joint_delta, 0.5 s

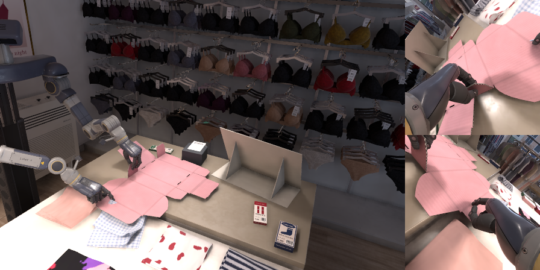R joints 29 75 -108 70 56 -28 46, 623 -64 -1, 5 17 -98, 93 34 11, 0, tips 33 78 95, 30 111 121, 6 40 64, -9 37 59, -22 38 55. L joints 12 43 -32 77 3 -80 21, 630 166 65, 1 12 -99, -100 -6 -1, 0, tips 15 -39 124, 24 -50 125, 5 -52 125, -10 -42 56, -22 -42 51. Torso joints 610. Base. Camera 1460 -783 820, -40 82 -41, 88 46 7

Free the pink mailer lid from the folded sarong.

R520517476496549525463500t500500500i497497501m500500500r500500500l500500500 L499503498499497497499500t504473487i495517491m500512493r500500500l501501501 T499 B500500500
